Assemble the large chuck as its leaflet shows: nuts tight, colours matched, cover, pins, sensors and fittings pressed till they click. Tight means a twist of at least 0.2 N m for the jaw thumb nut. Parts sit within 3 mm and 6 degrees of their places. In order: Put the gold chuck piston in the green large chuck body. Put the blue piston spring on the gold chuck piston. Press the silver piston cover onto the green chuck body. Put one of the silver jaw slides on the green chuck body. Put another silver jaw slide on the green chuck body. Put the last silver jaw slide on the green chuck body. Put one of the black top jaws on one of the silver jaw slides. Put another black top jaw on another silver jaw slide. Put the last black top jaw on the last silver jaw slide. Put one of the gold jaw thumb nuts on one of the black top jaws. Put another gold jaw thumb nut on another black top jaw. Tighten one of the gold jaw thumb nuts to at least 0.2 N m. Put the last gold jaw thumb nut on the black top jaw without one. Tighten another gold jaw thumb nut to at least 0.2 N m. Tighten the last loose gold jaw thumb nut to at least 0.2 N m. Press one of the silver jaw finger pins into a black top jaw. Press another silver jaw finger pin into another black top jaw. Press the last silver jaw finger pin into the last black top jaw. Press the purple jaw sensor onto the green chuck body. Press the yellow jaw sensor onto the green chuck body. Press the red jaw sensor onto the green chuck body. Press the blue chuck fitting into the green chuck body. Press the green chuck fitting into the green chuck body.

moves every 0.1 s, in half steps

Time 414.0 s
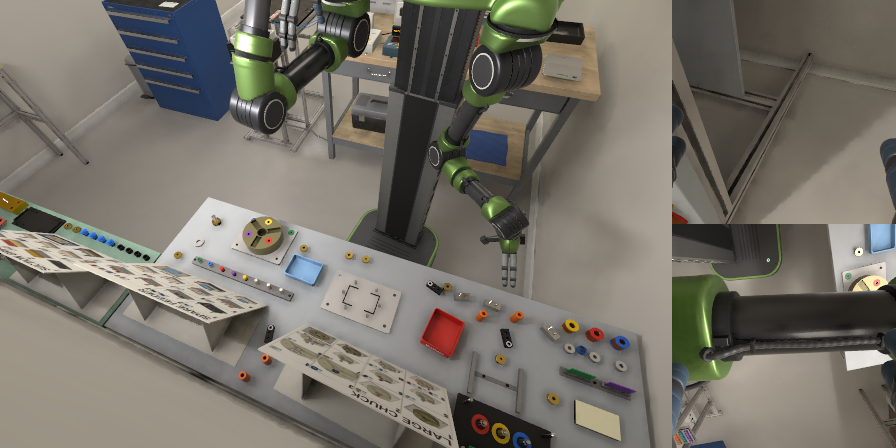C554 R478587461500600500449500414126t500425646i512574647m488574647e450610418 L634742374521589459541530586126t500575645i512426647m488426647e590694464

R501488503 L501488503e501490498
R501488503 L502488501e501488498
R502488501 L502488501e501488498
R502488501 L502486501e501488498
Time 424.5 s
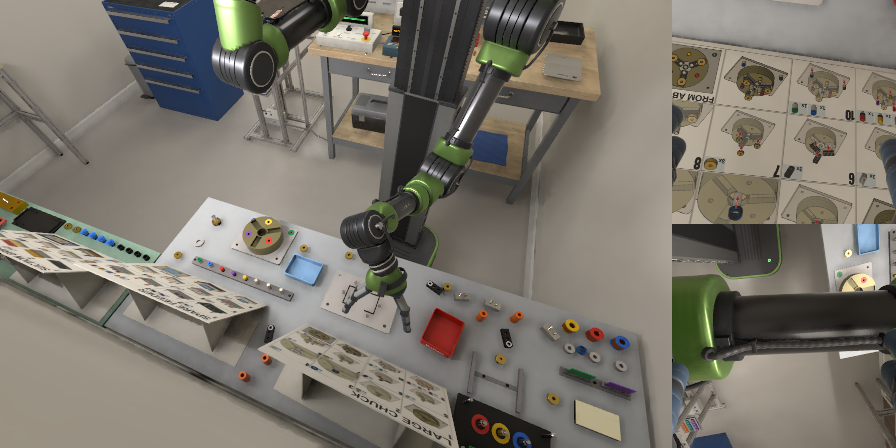C554 R478560461500600500449500414126t500425646i512574647m488574647e450583418 L513686318484591463592500461126t500575645i512426647m488426647e564659405

L418498547
L418498547
L418500547
L419498544
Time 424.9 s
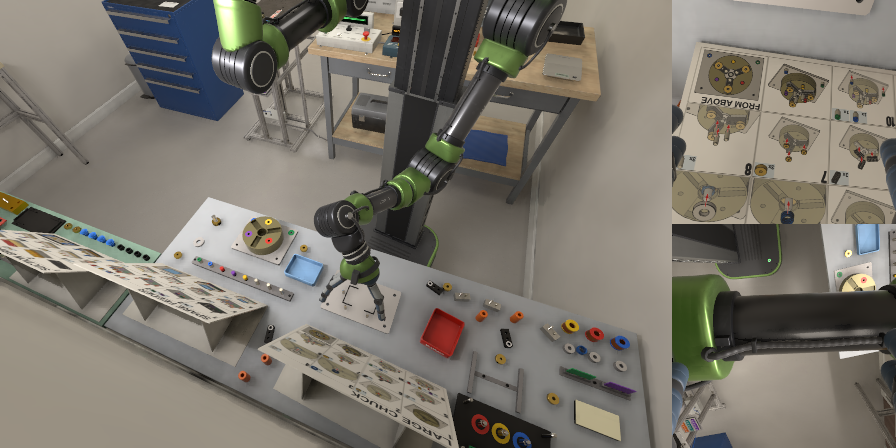C554 R478560461500600500449500414126t500425646i512574647m488574647e450583418 L499686325484591463592500461126t500575645i512426647m488426647e557656406

L444498533
hold
hold
L501498503
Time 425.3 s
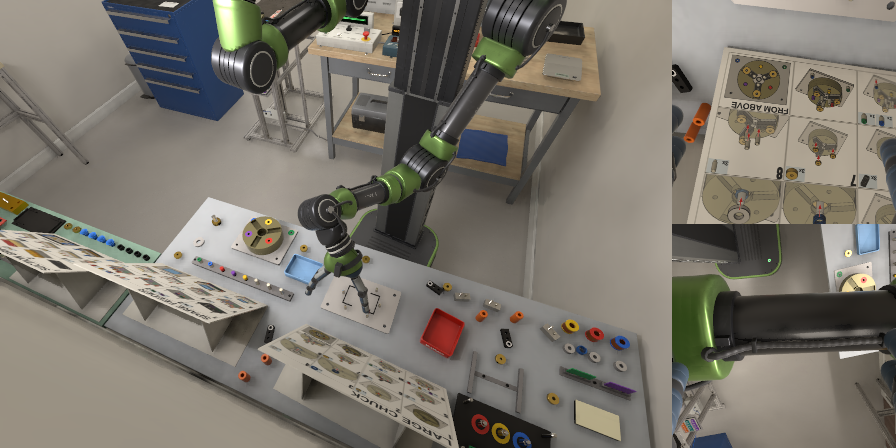C554 R478560461500600500449500414126t500425646i512574647m488574647e450583418 L492686329484591463592500461126t500575645i512426647m488426647e553654407

L502498501
hold
R504498502
R504496502501502498500
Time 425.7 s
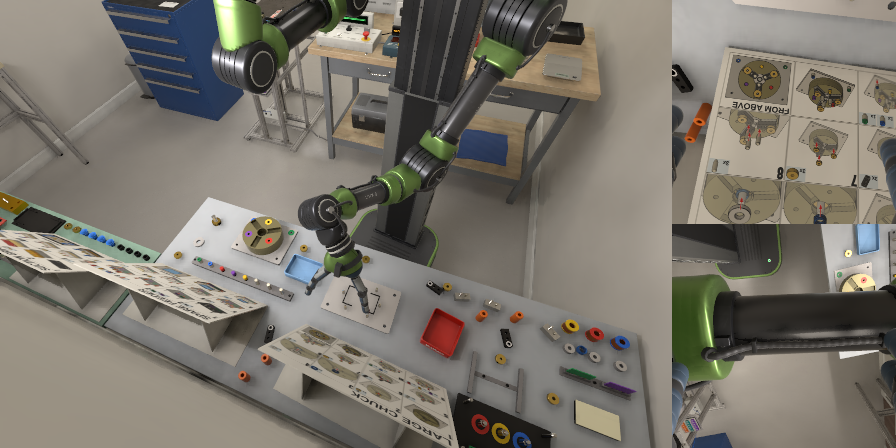C554 R478560461500600500449500414126t500425646i512574647m488574647e450583418 L492686329484592463592500461126t500575645i512426647m488426647e553654407

R505492503503506495500
R508484502506512492500
R511478501508516488500
R512470497512522484500
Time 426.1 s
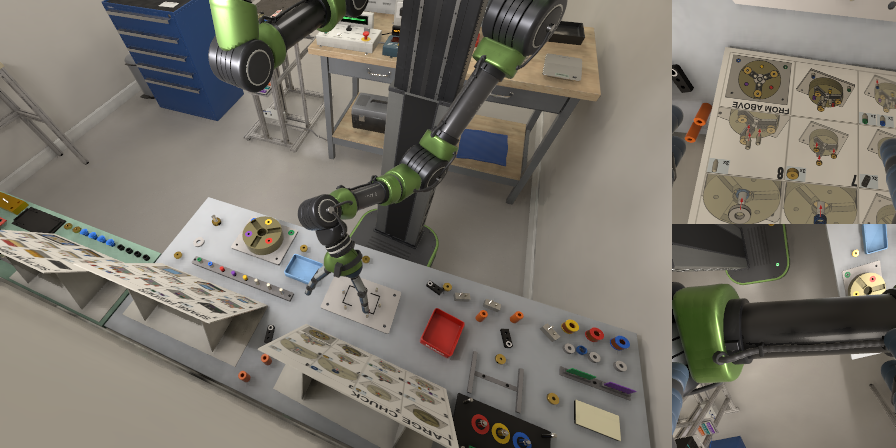C554 R479558461505600503443506418126t500425646i512574647m488574647e448582419 L492686329484592463592500461126t500575645i512426647m488426647e553654407

R513464495515528478500
R515456492517534473500
R515450487523540466500
R511450481527544457500
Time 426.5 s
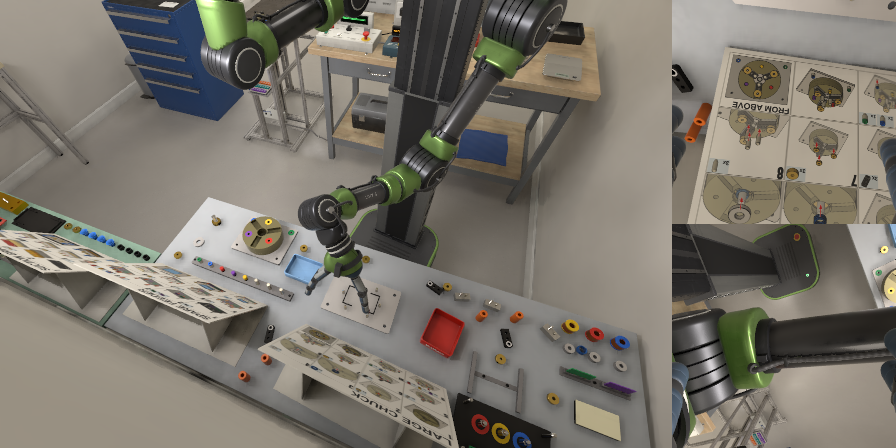C554 R481551460522597512431524432126t500425646i512574647m488574647e443583423 L492686329484591463592500461126t500575645i512426647m488426647e553654407

R509458477531542453500
R506472478530534452500
R502486481529526454500
R501496485526520455500
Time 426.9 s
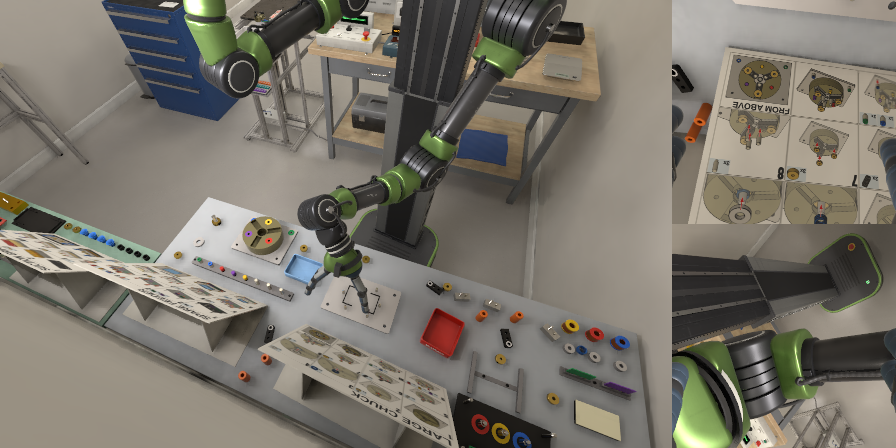C554 R482546456550584521430554453126t500425646i512574647m488574647e437592430 L492686329484592463592500461126t500575645i512426647m488426647e553654407

R498500486526518455500
R496502485524516454500
R493502483525518452500
R487502481525518448500
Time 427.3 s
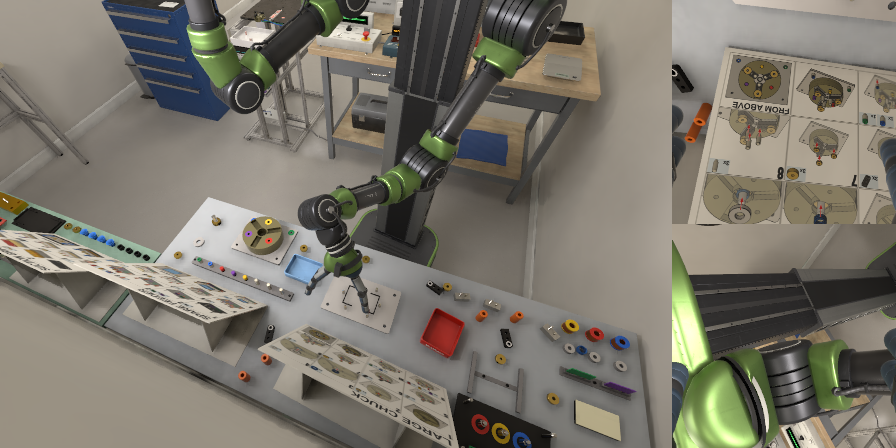C554 R482546454573564526444577469126t500425646i512574647m488574647e436607437 L492686329484592463592500461126t500575645i512426647m488426647e553654407

R480500477526522446500
R475502473525524443500
R468502469527526440500
R458506467527526438500
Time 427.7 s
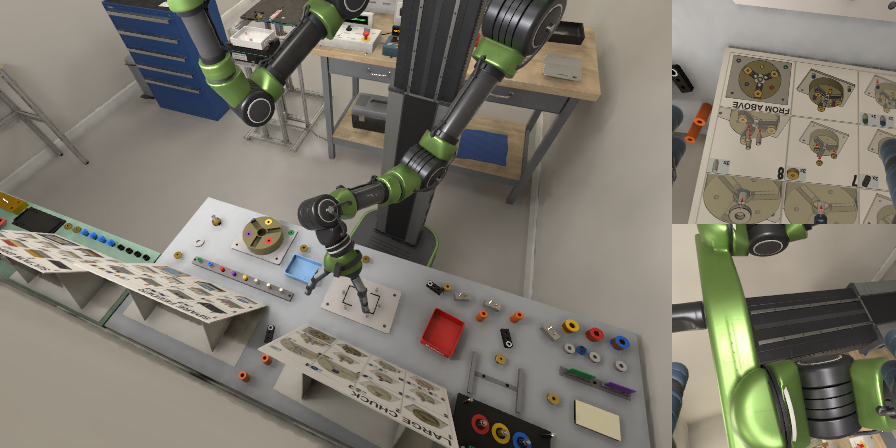C554 R477545449592532522470595488126t500425646i512574647m488574647e438625446 L492686329484592463592500461126t500575645i512426647m488426647e553654407

R448510464527528435500
R440516463527532435500
R432522461526534432500
R421530462526536431500
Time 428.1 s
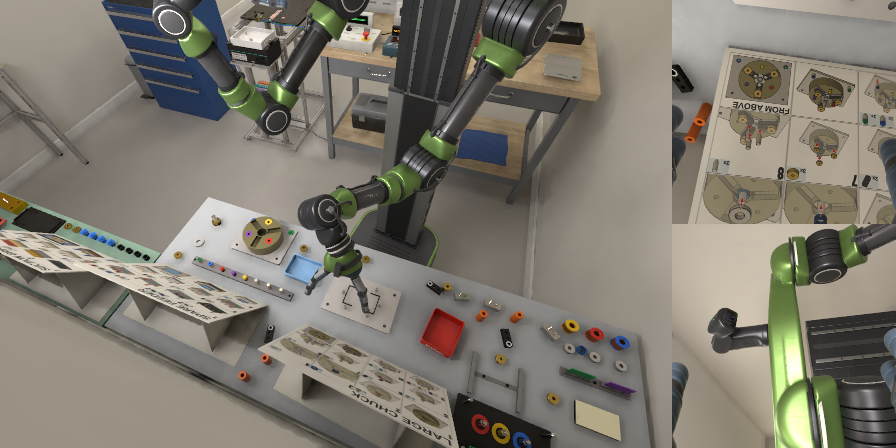C554 R466547442600493506507600505126t500425646i512574647m488574647e445643459 L492686329484592463592500461126t500575645i512426647m488426647e553654407

R411540464526538428500
R403552467526540428500
R397566471526542426500
R391580477526544426500
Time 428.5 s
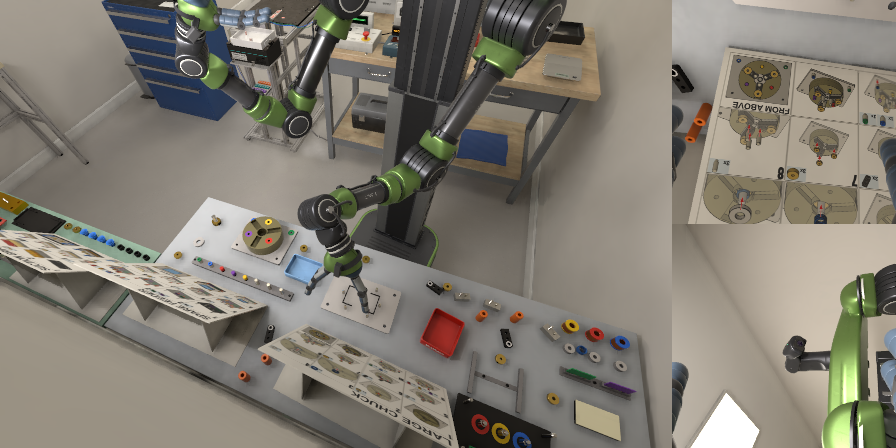C554 R449555435586453480549586513126t500425646i512574647m488574647e460658473 L492686329484592463592500461126t500575645i512426647m488426647e553654407

R387596486526546426500
R385612496526548426500
R386628506527548424500
R392644517527550424500
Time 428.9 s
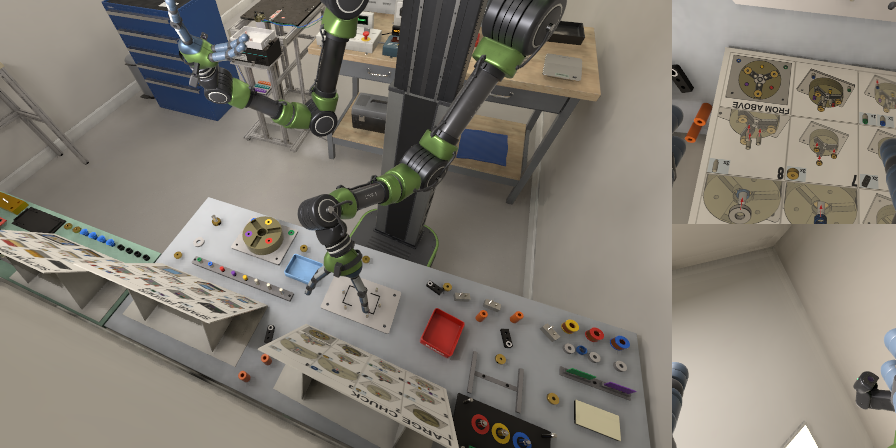C554 R428573434551429452583555506126t500425646i512574647m488574647e480668487 L492686329484592463592500461126t500575645i512426647m488426647e553654407

R400658528527552424500
R412670531528558427500
R428674521534566434500
R447660504541568446500
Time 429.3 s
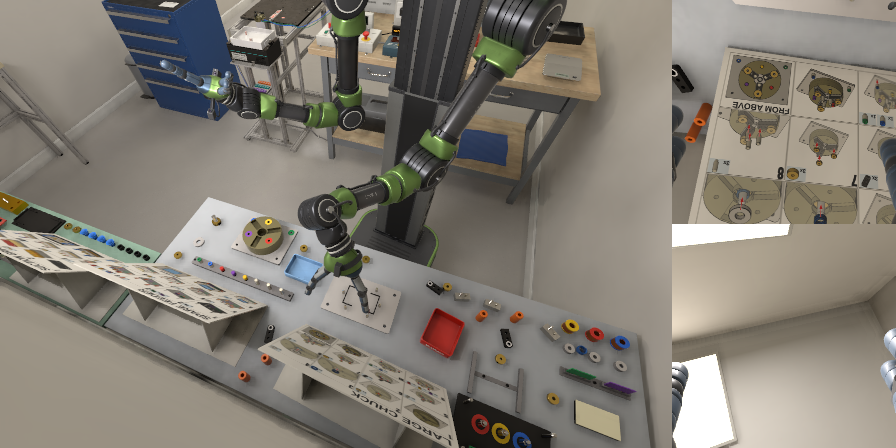C554 R412601437500428430596519480126t500425646i512574647m488574647e505671496 L492686329484591463592500461126t500575645i512426647m488426647e553654407

R465640485550560460500
R480626473556550467500
R491624467562540472500
R500632462571532472500
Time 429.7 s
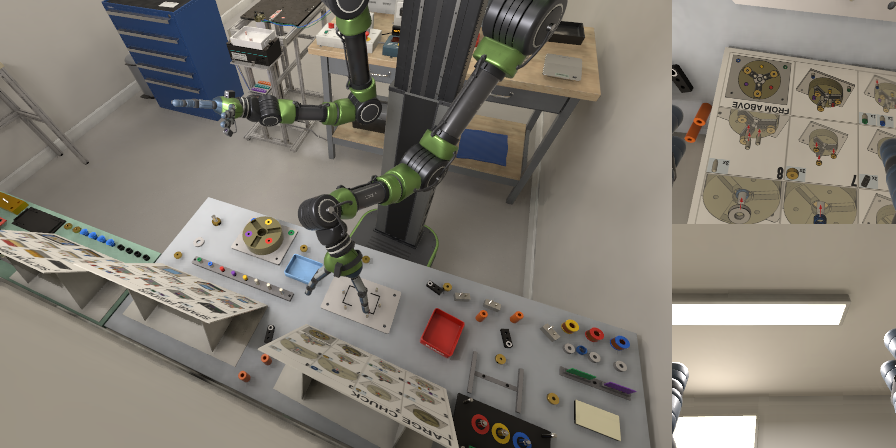C554 R407624432466457417590511458126t500425646i512574647m488574647e519669502 L492686329484592463592500461126t500575645i512426647m488426647e553653406

R506642463581526474500
R510652469594522474500
R509658480606518477500
R511656496613514476500
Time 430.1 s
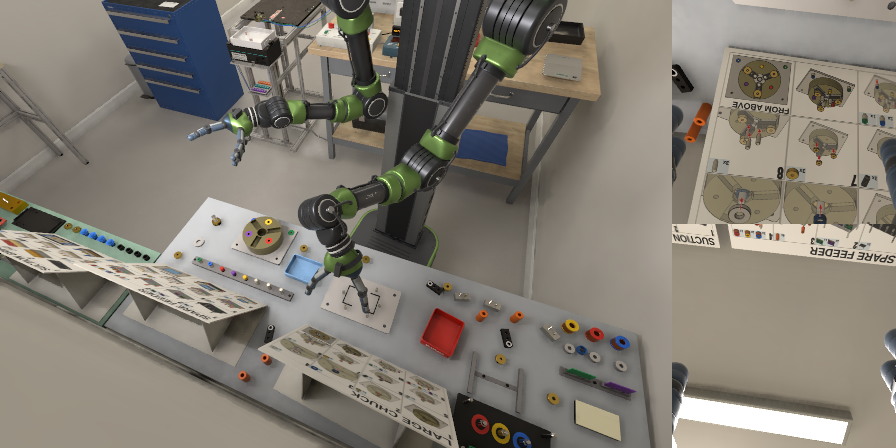C554 R407651427452509413586522455126t500425646i512574647m488574647e525668507 L492686329484591463592500461126t500575645i512426647m488426647e553653406

R510644520616514480500
R512626544613514481500
R517608566609514481500
R521588581603514480500
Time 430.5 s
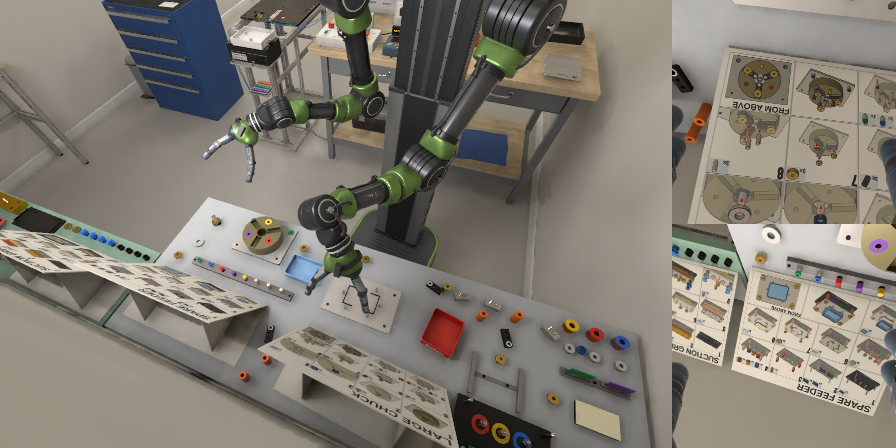C554 R409673435450563441586539468126t500425646i512574647m488574647e522668508 L492686329484592463592500461126t500575645i512426647m488426647e553653406

R528570589596514479500
R533554589588512478500
R535540574578512475500
R535532548564510473500
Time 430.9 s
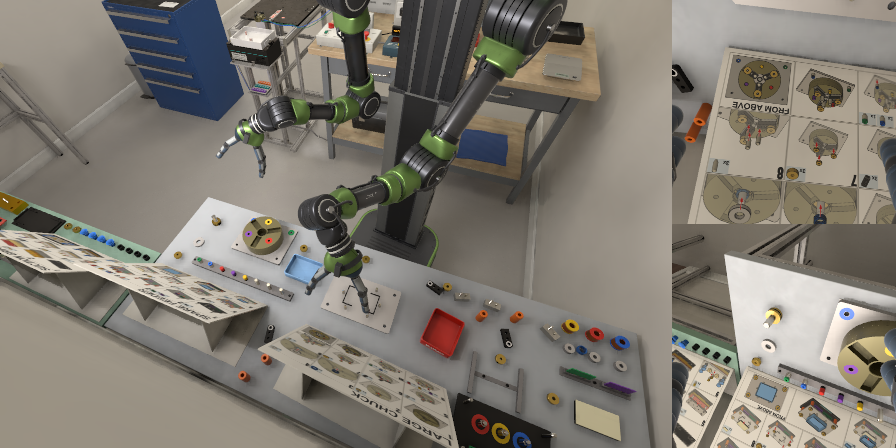C554 R414683450457588483590540482126t500425646i512574647m488574647e518669508 L492686329484591463592500461126t500575645i512426647m488426647e553653406

R532532507546508469500
R528532465527506466500
R523530433514504467500
R520524416506504469500
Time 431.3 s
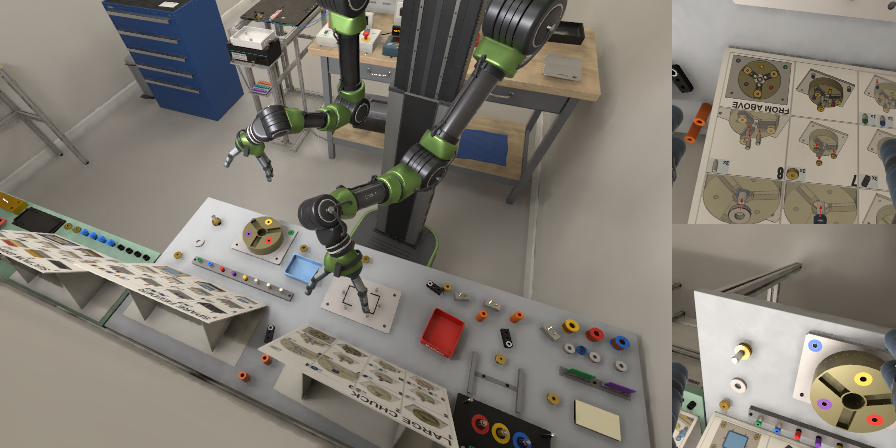C554 R419689444473596499595526484126t500425646i512574647m488574647e508671501 L492686329484592463592500461126t500575645i512426647m488426647e553653406

R519518414500504473500
R521512415499504475500
R522508422497502479500
R523504429499502479500
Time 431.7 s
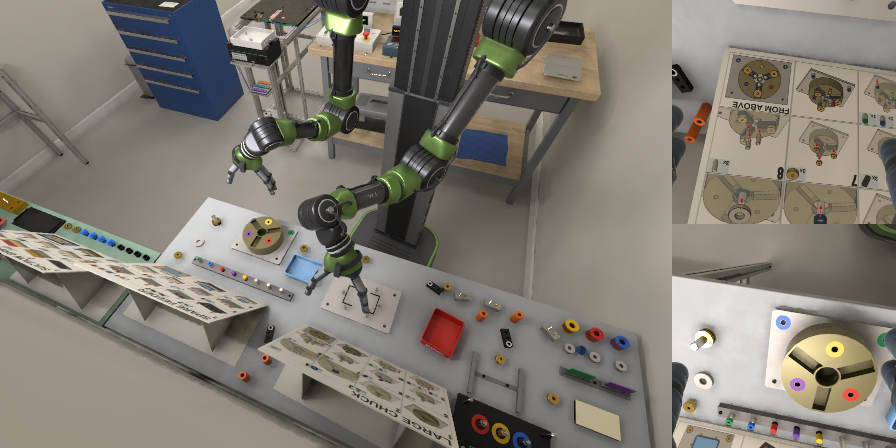C554 R422692430487599500598513482126t500425646i512574647m488574647e499671491 L492686329484591463592500461126t500575645i512426647m488426647e553654407

R524500436500500482500
R522498444499502484500
R521496452500502487500
R519496460499502488500
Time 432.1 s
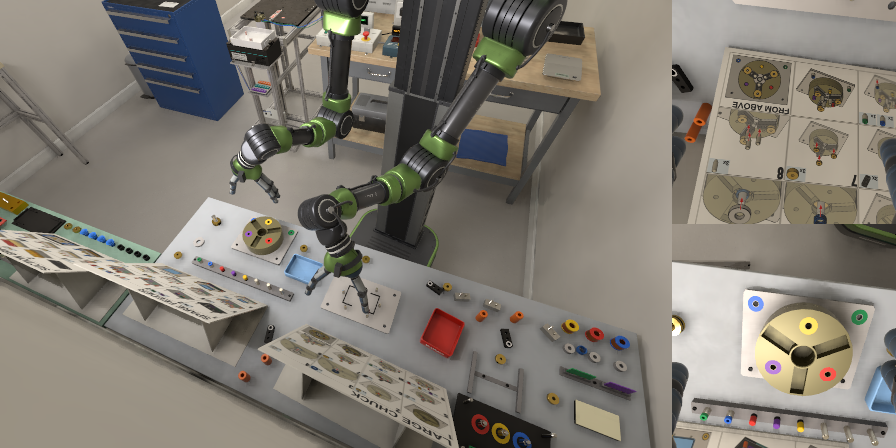C554 R426692421496600500598504481126t500425646i512574647m488574647e493670483 L492686329484592463592500461126t500575645i512426647m488426647e553654407

R518496467500500491500
R514496476501500494500
R510496483500500496500
hold
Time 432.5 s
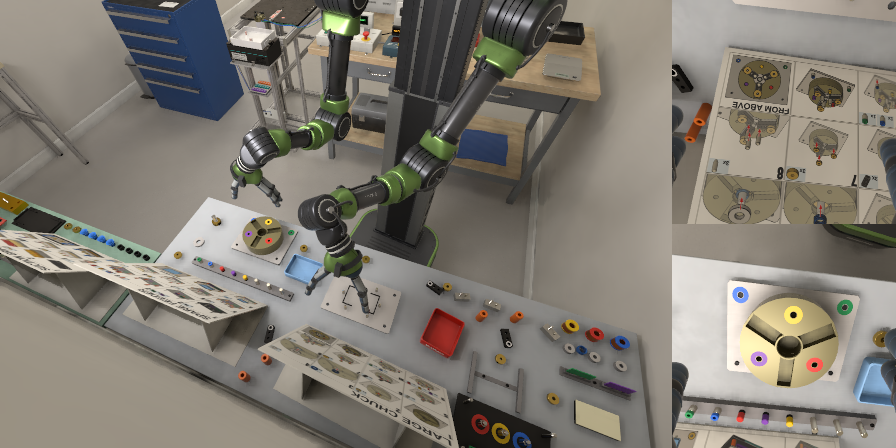C554 R428691417500600500598500481126t500425646i512574647m488574647e491669479 L492686329484592463592500461126t500575645i512426647m488426647e553654407

hold
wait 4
R504496502
hold
hold
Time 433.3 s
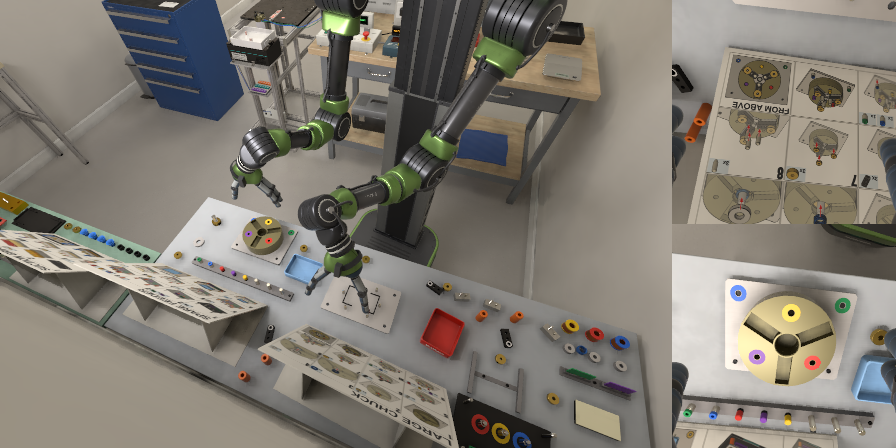C554 R428691417500600500598500481126t500425646i512574647m488574647e491669479 L492686329484592463592500461126t500575645i512426647m488426647e553654407

R504498502
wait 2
L532500511504504497500
L563502521507506495500
L588502529512508493500
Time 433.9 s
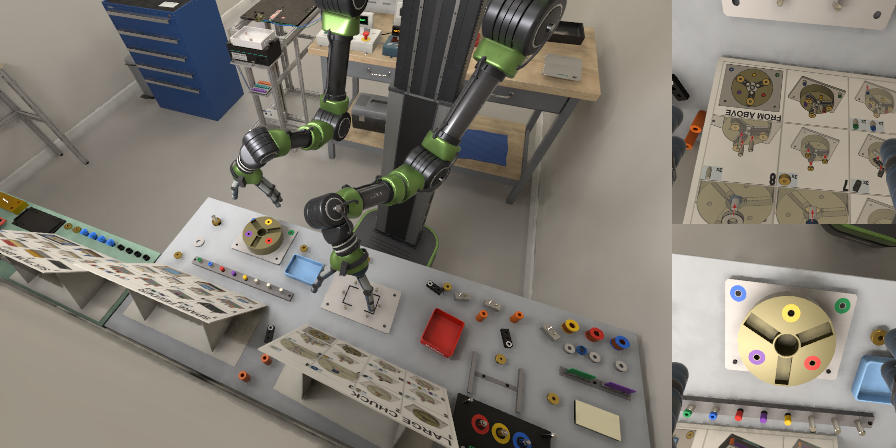C554 R428691417500600500598500481126t500425646i512574647m488574647e491669479 L497686331485593466591500459126t500575645i512426647m488426647e556655408

L597502533512510493500
L598500531513510491500
L597502533513510491500
L596502530513510491500
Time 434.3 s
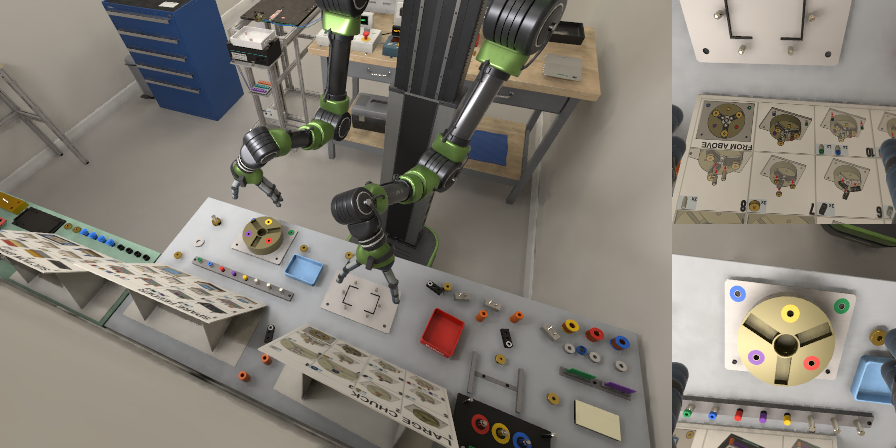C554 R428691417500600500598500481126t500425646i512574647m488574647e491669479 L513687336487596474589499454126t500575645i512426647m488426647e566662412

L594502531515510492500
L595502532515510492500
L595500532513510491500
L595502532513510491500
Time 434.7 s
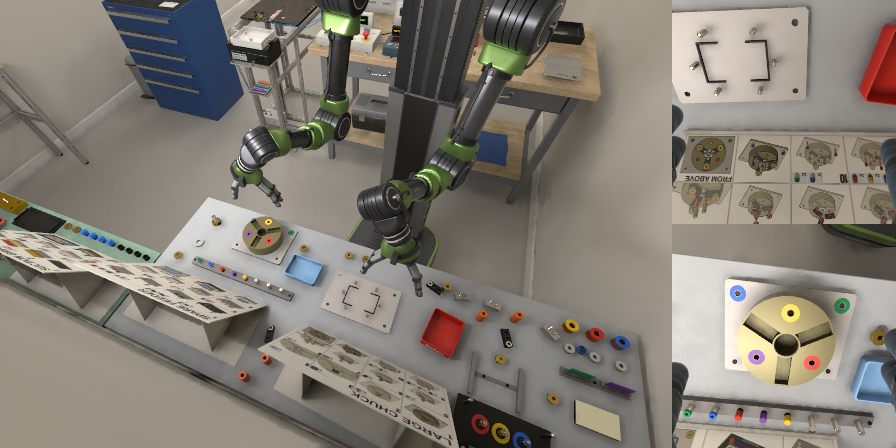C554 R428691417500600500598500481126t500425646i512574647m488574647e491669479 L529687342490598482586499448126t500575645i512426647m488426647e575666417

L595502532513510491500
L593502533513510491500
L595502534513510491500
L595502534513512491500
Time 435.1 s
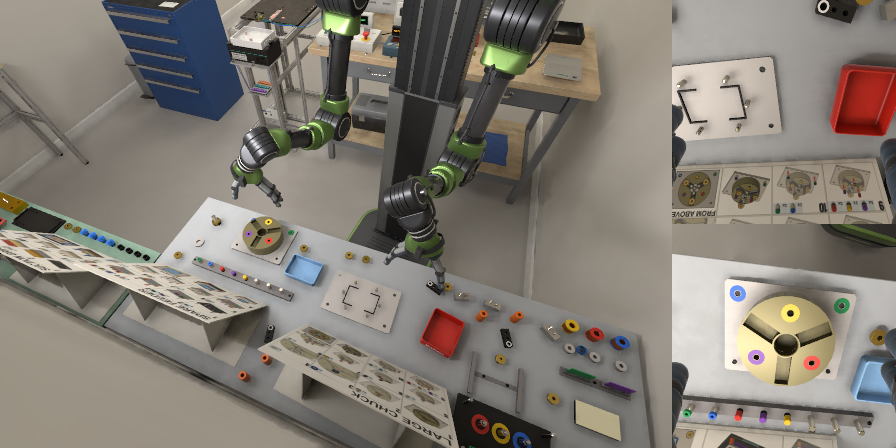C554 R428691417500600500598500481126t500425646i512574647m488574647e491669479 L544688347494599490582499443126t500575645i512426647m488426647e583669422

L595502532513512491500
L594502531515510492500
L590502530513510491500
L565502522510506494500
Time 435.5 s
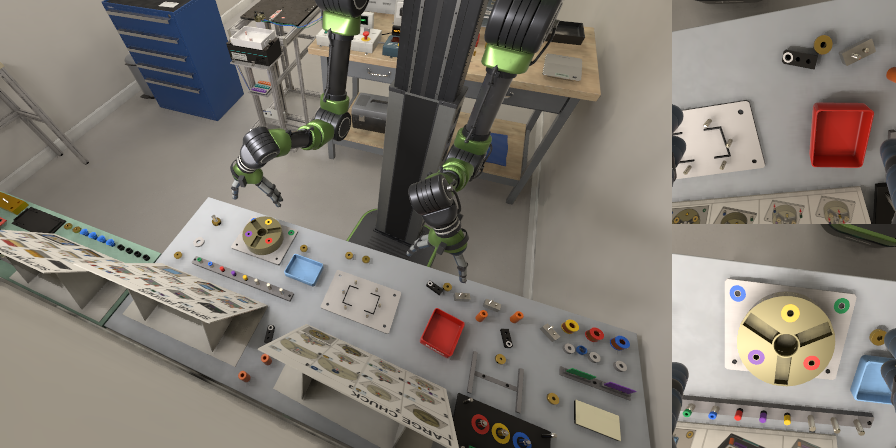C554 R428691417500600500598500481126t500425646i512574647m488574647e491669479 L560688352498600498578500438126t500575645i512426647m488426647e590670428

hold
hold
L504498502501500498500
hold
